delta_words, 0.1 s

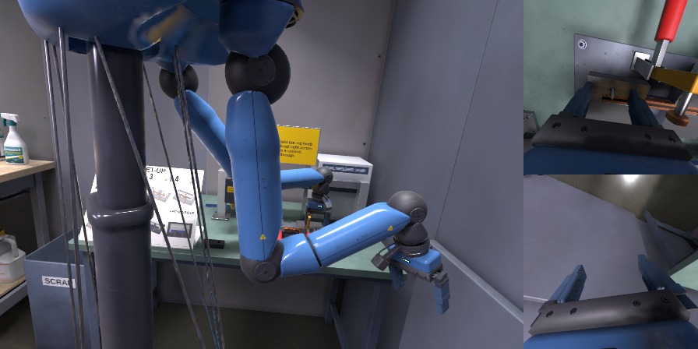R 399 394 539, 35 94 4, -45 14 88, 94. L 258 469 1015, -1 100 0, -100 -1 4, 64. Base. Camera 528, 2 25 97, 100 -8 0

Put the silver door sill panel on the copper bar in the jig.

R right 0 L right 1 up 25 away 1 tipaway 0 B500500500
